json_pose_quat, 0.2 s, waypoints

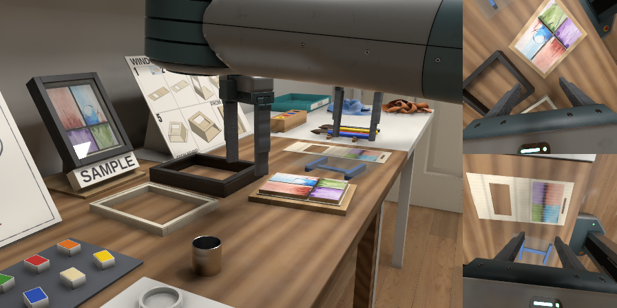R 484 -349 71, 1 18 -98, -100 7 0, 80. L 599 15 75, -3 1 -100, -84 55 3, 103. Base. Camera 243 695 297, 48 -84 -26, -87 -49 -1
{"right": {"position": [0.484, -0.349, 0.071], "rotation": [0.064, -0.681, 0.727, 0.061], "gripper": 0.080}, "left": {"position": [0.599, 0.015, 0.075], "rotation": [0.009, 0.476, -0.879, -0.012], "gripper": 0.103}, "base": [0.000, 0.000, 0.000]}

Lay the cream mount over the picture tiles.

{"right": {"position": [0.487, -0.339, 0.056], "rotation": [0.079, -0.656, 0.747, 0.069]}, "left": {"position": [0.650, 0.043, 0.080], "rotation": [0.002, 0.262, -0.965, -0.006]}}
